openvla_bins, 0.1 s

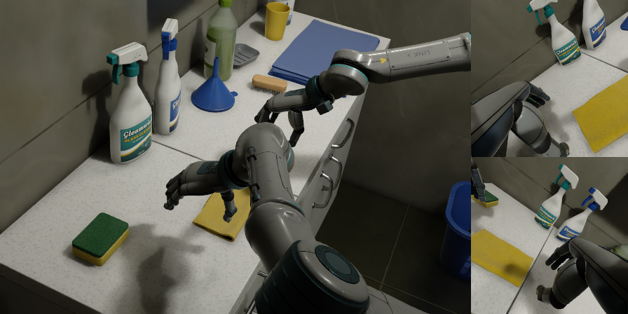R 83 -34 1211, -17 82 54, -89 -37 28, 40, tips 15 20 122, 21 75 123, 4 75 123, -12 75 120, -27 78 107. L -60 88 1048, -9 72 69, 91 34 -24, 85, tips 15 2 122, 21 -97 121, 4 -98 123, -13 -99 119, -28 -96 101. Camera 1689, 10 -78 -62

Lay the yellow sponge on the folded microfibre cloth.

135 116 134 127 134 133 110 128 128 128 128 128 128 128 128 128 128 128 128 128 128 128 109 128 125 125 128 129 232 128 128 128 128 128 128 128 128 128 128 128 128 128 128 128
